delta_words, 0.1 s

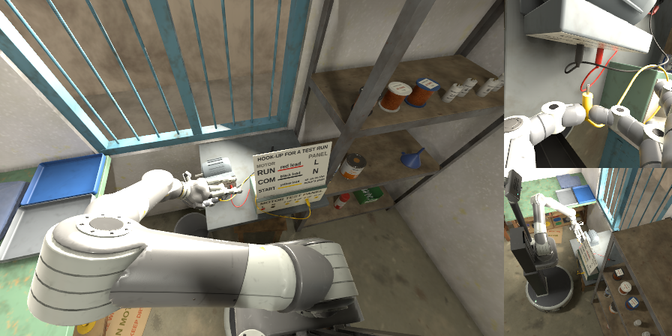R -134 763 392, 57 78 25, 72 -62 32, 3, tips 0 -15 158, 30 94 177, 0 11 160, -30 95 176. Base. Camera 870, 0 81 58, 100 0 0

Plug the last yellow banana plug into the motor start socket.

R left 19 down 33 away 4 tipaway 1 cw 4 tipright 3 close 3t500515490i500500500m500474481r500500500
